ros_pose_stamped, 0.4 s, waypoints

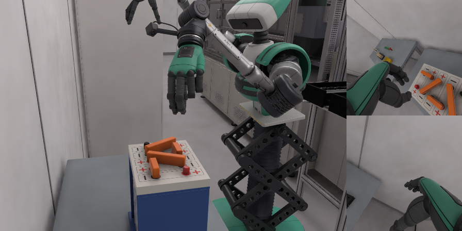R 544 -18 553, 0 0 -100, 100 0 0, 96, tips 15 -12 123, 21 106 124, 4 106 125, -13 107 122, -28 104 102. L 502 581 395, -5 5 -100, -39 -92 -3, 22, tips 15 -29 124, 24 -66 125, 6 -65 125, -10 -40 66, -21 -39 59. Base. Camera 622 1217 607, -15 -93 -34, -99 15 1
right_pose: {position: {x: 0.5437, y: -0.0179, z: 0.5529}, orientation: {x: -0.707, y: -0.707, z: 0.001, w: 0.000}}
right_gripper: {position: 0.0960}
right_thumb: {thumb_x: 0.0150, thumb_y: -0.0120, thumb_z: 0.1231}
right_index: {index_x: 0.0211, index_y: 0.1056, index_z: 0.1242}
right_middle: {middle_x: 0.0040, middle_y: 0.1063, middle_z: 0.1253}
right_ring: {ring_x: -0.0125, ring_y: 0.1067, ring_z: 0.1216}
right_little: {little_x: -0.0281, little_y: 0.1044, little_z: 0.1022}
left_pose: {position: {x: 0.5023, y: 0.5808, z: 0.3953}, orientation: {x: -0.979, y: 0.201, z: 0.031, w: 0.021}}
left_gripper: {position: 0.0220}
left_thumb: {thumb_x: 0.0147, thumb_y: -0.0286, thumb_z: 0.1245}
left_index: {index_x: 0.0241, index_y: -0.0659, index_z: 0.1252}
left_middle: {middle_x: 0.0063, middle_y: -0.0652, middle_z: 0.1252}
left_ring: {ring_x: -0.0100, ring_y: -0.0404, ring_z: 0.0656}
left_little: {little_x: -0.0213, little_y: -0.0388, little_z: 0.0593}
base: {forward: 0.0000, left: 0.0000, turn_left: 0.000}

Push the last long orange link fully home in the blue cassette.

finished: true
